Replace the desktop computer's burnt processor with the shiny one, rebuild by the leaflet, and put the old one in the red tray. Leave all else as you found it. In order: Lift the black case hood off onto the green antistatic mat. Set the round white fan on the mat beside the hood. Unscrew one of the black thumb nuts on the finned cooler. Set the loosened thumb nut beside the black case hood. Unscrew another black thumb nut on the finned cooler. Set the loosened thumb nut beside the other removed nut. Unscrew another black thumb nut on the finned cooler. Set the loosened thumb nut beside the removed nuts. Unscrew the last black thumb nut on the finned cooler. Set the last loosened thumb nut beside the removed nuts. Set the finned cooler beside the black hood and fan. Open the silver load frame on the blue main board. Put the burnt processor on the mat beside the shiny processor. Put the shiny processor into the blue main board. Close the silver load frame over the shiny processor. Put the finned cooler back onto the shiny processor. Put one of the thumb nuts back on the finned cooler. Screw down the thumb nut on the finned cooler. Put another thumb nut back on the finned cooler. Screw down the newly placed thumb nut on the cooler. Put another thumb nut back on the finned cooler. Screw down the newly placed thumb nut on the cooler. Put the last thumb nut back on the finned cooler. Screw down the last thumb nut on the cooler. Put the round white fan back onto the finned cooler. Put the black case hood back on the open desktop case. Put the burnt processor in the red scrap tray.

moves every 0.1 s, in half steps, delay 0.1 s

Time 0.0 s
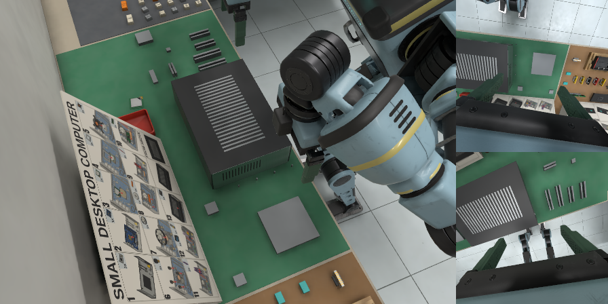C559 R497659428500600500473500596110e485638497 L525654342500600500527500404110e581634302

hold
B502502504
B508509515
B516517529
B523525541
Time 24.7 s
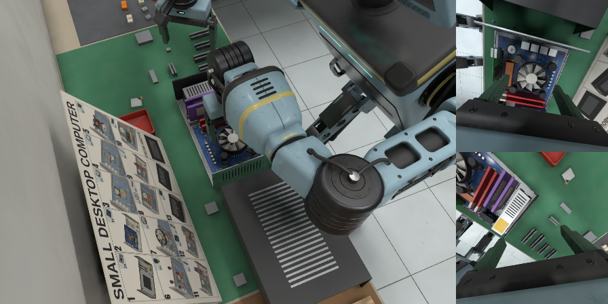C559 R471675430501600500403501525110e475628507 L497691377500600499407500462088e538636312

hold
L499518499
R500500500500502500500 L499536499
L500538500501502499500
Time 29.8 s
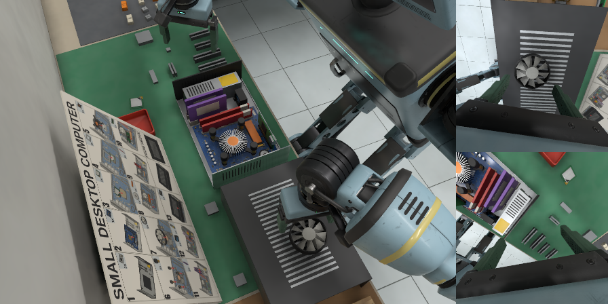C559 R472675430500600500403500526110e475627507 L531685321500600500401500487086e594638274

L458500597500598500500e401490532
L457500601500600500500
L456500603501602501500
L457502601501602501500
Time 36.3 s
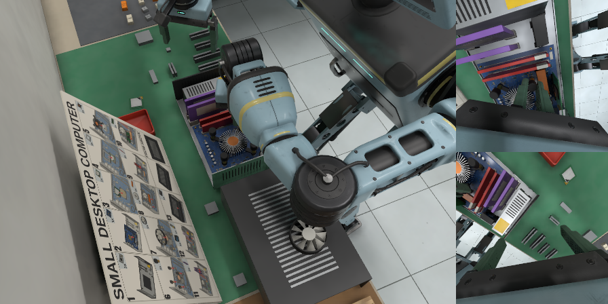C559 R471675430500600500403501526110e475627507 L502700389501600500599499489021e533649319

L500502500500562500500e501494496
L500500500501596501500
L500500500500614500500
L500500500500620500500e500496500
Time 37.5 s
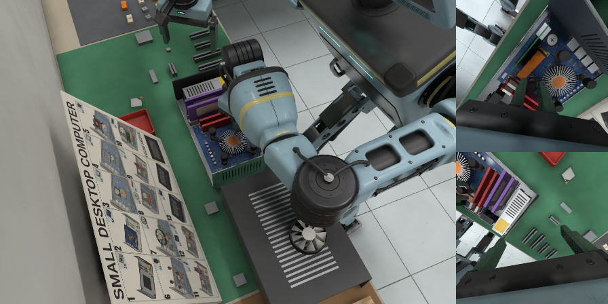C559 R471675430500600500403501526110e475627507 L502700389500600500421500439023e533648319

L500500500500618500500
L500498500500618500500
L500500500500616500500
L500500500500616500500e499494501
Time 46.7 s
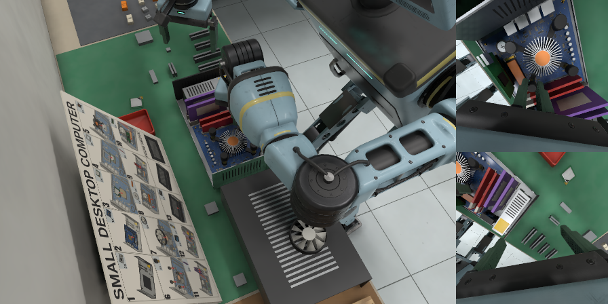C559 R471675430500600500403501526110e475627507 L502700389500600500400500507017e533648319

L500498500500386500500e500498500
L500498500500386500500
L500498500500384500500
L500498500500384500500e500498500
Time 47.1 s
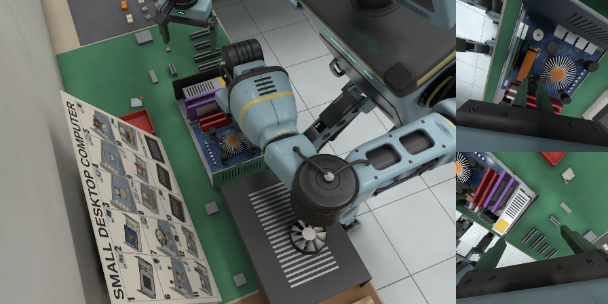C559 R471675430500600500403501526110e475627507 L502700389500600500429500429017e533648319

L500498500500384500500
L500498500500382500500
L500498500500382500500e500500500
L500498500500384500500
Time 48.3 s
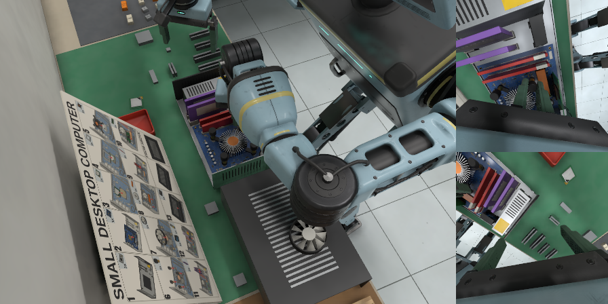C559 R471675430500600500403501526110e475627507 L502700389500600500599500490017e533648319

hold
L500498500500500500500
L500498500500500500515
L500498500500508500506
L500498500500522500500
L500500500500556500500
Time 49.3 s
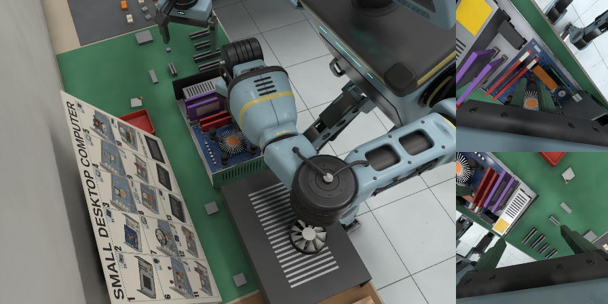C559 R471675430500600500403501526110e475627507 L502700389500600500568500427023e533648319

L500500500500616500500
L500500500500616500500
L499500501500616500500e499494501
L500500500500616500500
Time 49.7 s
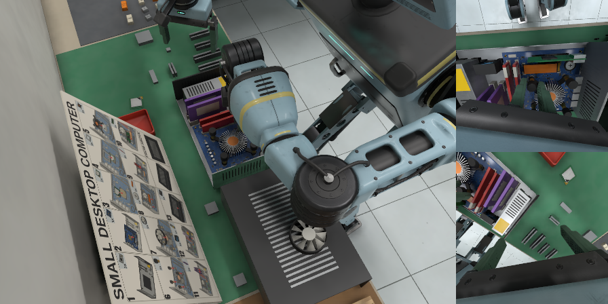C559 R471675430500600500403501526110e475627507 L502700389500600500488500401023e533648319

L500500500500618500500
L500500500500618500500
L500500500500616500500e500494500
L500500500500614500500
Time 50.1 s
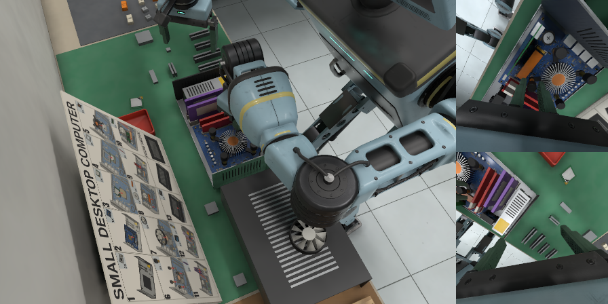C559 R471675430500600500403500526110e475627507 L502700389500600500416500445023e533648319

L500500500499616501500
L500502500499616501500
L500500500500614500500e500496500
L500500500500614500500
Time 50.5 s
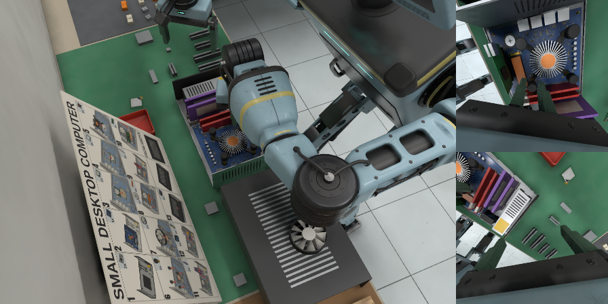C559 R471675430500600500403501526110e475627507 L502700389500600500404500527023e533647319

L500500500500614500500
L500500500500614500500
L500500500500616500500e500496500
L500500500500616500500
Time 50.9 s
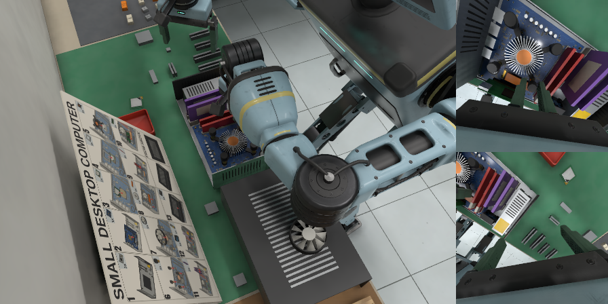C559 R471675430500600500403501526110e475627507 L502700389500600500457500590023e533647319

L500500500500614500500
L500500500500614500500e500498500
L500500500500616500500
L500500500500610500500
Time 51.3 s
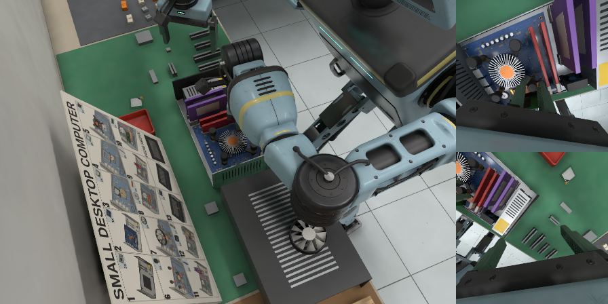C559 R471675430500600500403501526110e475627507 L502700389500600500539500592023e533647319

L499500501500572500500
hold
hold
L501500499500500500500
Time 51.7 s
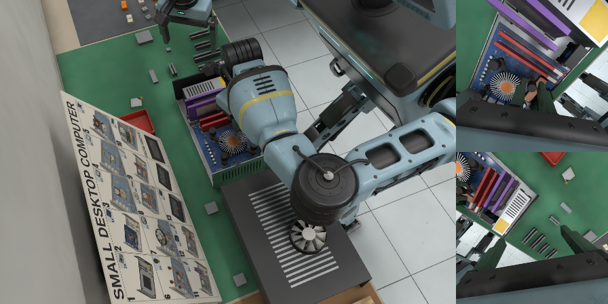C559 R471675430500600500403501526110e475627507 L502700389500600500574500567023e533647319

hold
L500500500500498500491
L499500501500492500500
L499500501500480500500
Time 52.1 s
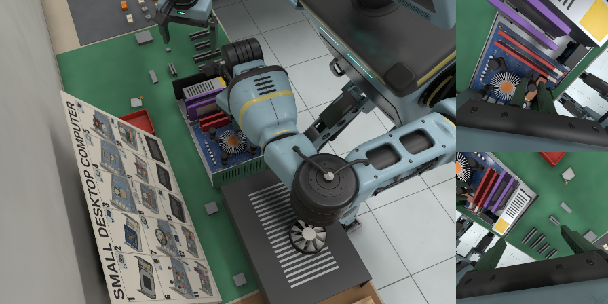C559 R471675430500600500403501526110e475627507 L502700389500600500574500568020e533647319

L499500501500444500500e500494500
L499500501500408500500
L499500501500388500496
L500500500500384500500e500498500
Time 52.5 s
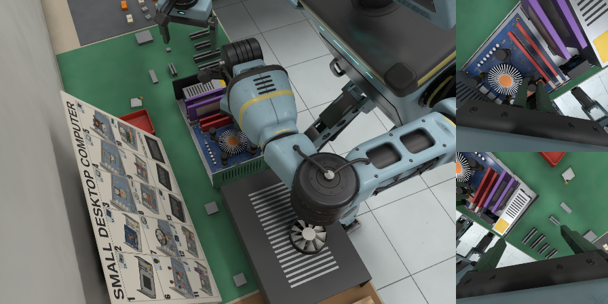C559 R471675430500600500403500526110e475627507 L502700389501600500543500590017e533647319

L500500500500386500500
L499500501500384500500
L499500501500384500500
L499500501500384500500e500496500
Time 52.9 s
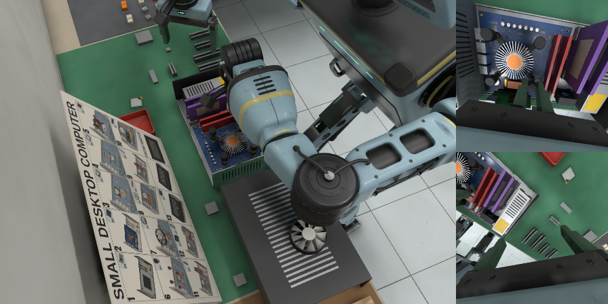C559 R471675430500600500403501526110e475627507 L502700389500600500450500587017e533648319

L500500500500384500500
L500500500500384500500
L500500500500386500500
L500500500500386500500e499496501
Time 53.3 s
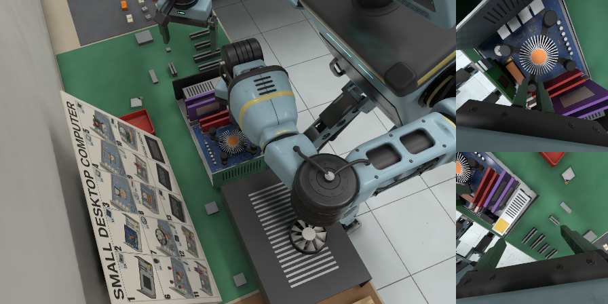C559 R471675430500600500403501526110e475627507 L502700389500600501402500519017e533648319

L500500500500386500500
L500500500500386500500
L500500500500384500500
L500500500500384500500e500498500
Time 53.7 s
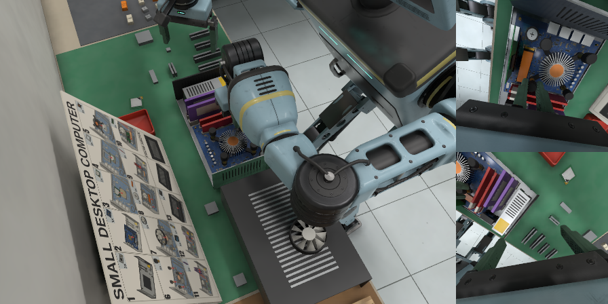C559 R471675430500600500403501526110e475627507 L502700389500600500421500439017e533648319

L500500500500386500500
L500500500500386500500
L500500500500384500500e500498500
L500500500500386500500
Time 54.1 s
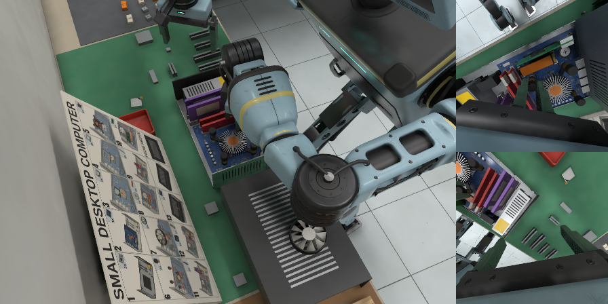C559 R471675430500600500403501526110e475627507 L502700389500600500494500400017e533647319

L500500500500386500500
L500498500500386500500
L500498500500386500500e500498500
L500498500500384500500
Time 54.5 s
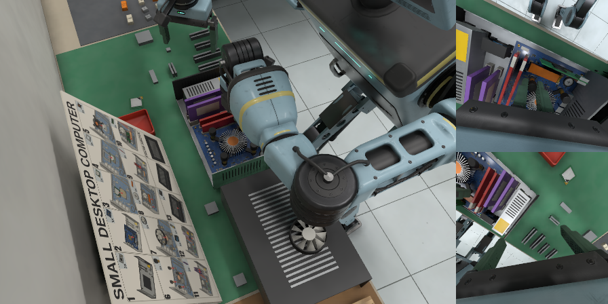C559 R471675430500600500403501526110e475627507 L502700389500600499571500429017e533648319

L501500499500386500500
L501500499500418500500
L500500500500464500500e500494500
L500500500500492500500
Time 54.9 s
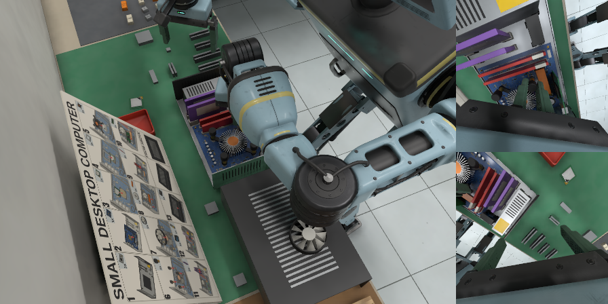C559 R471675430500600500403501526110e475627507 L502700389500600500599500489017e533648319

hold
L500500500500500500515
L500500500500508500506
L500498500500518500500
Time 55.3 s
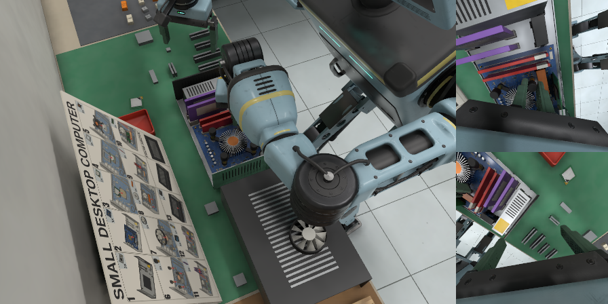C559 R471675430500600500403501526110e475627507 L502700389500600500599500490032e533648319

L500498500500548500500
L500500500500586500500
L500500500500610500500
L500500500500618500500e500496500
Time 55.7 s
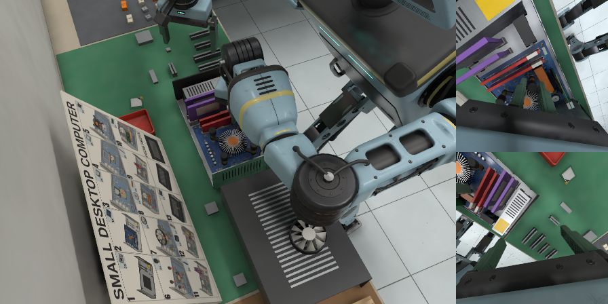C559 R471675430500600500403501526110e475627507 L502700389500600500590500456023e533648319

L500500500500618500500
L500500500500616500500
L500500500500614500500
L500500500500616500500e500494500
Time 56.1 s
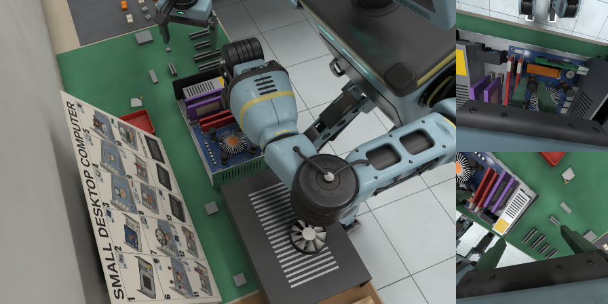C559 R471675430500600500403501526110e475627507 L502700389500600500514500401023e533648319

L500500500499616499500
L499500501500614500500
L499502501500614500500
L500500500500616500500e500496500
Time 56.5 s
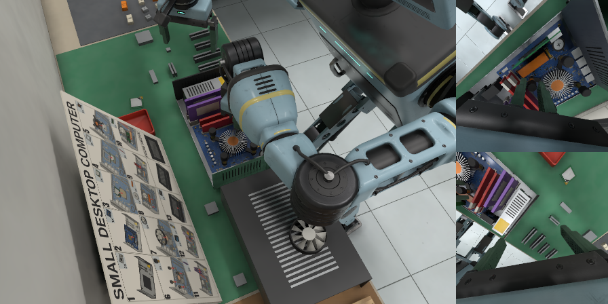C559 R471675430500600500403501526110e475627507 L502700389500600500435500424023e533648319

L500500500500616500500
L500500500500614500500
L501500499500614500500
L500500500500616500500e499494501
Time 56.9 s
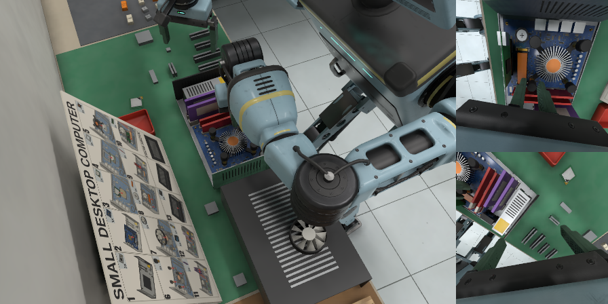C559 R471675430500600500403501526110e475627507 L502700389500600500400500499023e533648319

L500500500500616500500
L500500500500614500500
L500500500500614500500
L500500500500614500500e500496500
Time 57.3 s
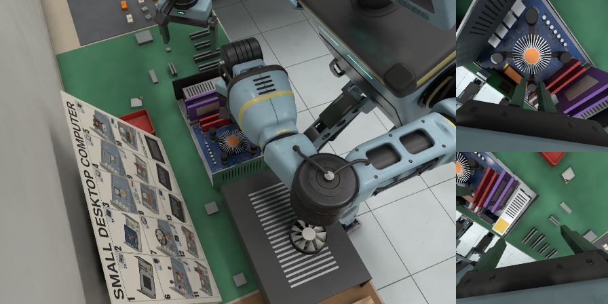C559 R471675430500600500403500526110e475627507 L502700389500600500434500575023e533648319

L500500500501614501500
L500500500501614501500
L500500500500616500500e500498500
L500500500500614500500
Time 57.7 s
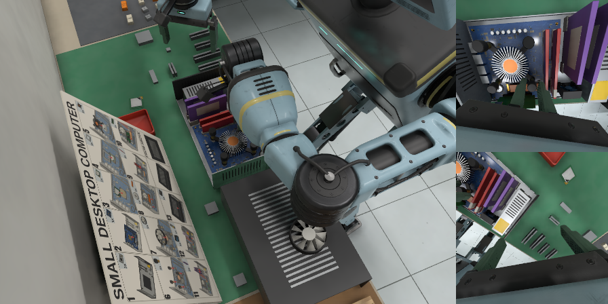C559 R471675430500600500403500526110e475627507 L502700389500600500512499599023e533647319

L500500500500614500500
L500500500500586500500
L500500500500540500500
hold
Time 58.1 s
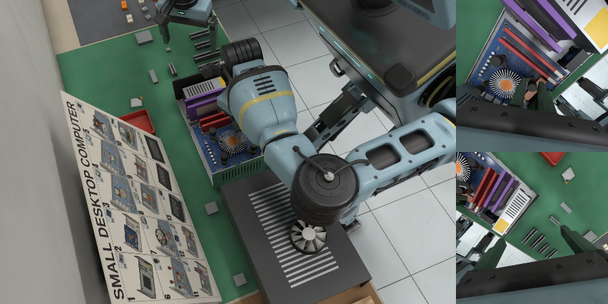C559 R471675430500600500403501526110e475627507 L502700389500600500573500568023e533648319

hold
L500500500500490500491
L500498500500476500500e500492500
L500498500500440500500
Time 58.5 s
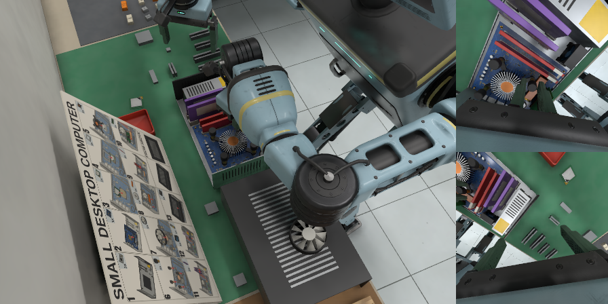C559 R471675430500600500403501526110e475627507 L502700389501600500571500571017e533647319

L500498500500404500500
L500498500500388500496
L500498500500386500500e500494500
L500498500500386500500
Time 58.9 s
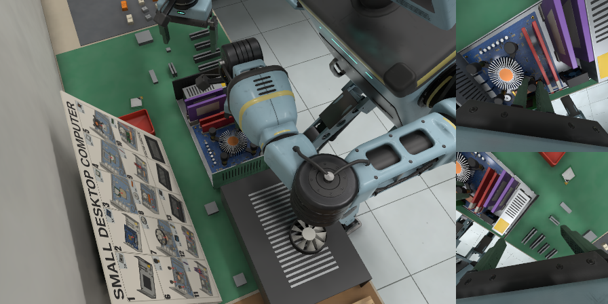C559 R471675430500600500403501526110e475627507 L502700389500600500509500600017e533647319

L500498500500386500500
L500498500500384500500
L500498500500386500500e500496500
L500498500500386500500
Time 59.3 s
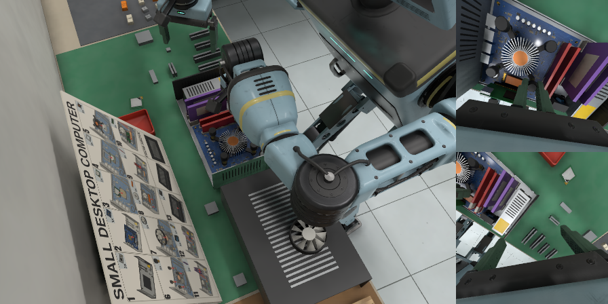C559 R471675430500600500403501526110e475627507 L502700389500600501431500573017e533647319

L500498500500386500500
L500498500500384500500e500496500
L500498500500384500500
L500498500500384500500
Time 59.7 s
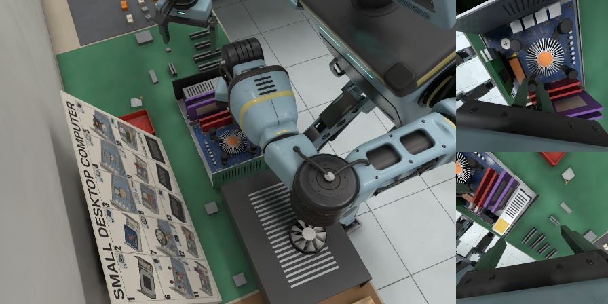C559 R471675430500600500403501526110e475627507 L502700389500600500400500496017e533647319

L500498500500386500500
L500498500500386500500e499496501
L500498500500384500500
L500496500500384500500
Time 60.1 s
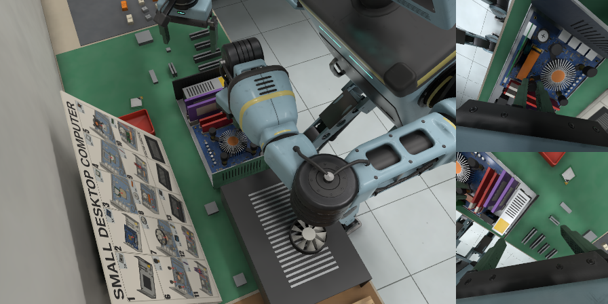C559 R471675430500600500403501526110e475628507 L502700389500600500437500422017e533647319

L500496500500386500500e500496500
L500496500500384500500
L500500500500384500500
L500502500500382500500e500500500
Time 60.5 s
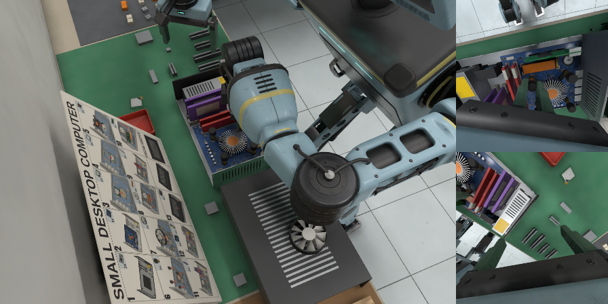C559 R471675430500600500403500526110e475627507 L502699389500600499518500402017e533647319

L500500500500380500500
L500500500500380500500
L500500500500382500500e500500500
L500500500500392500500
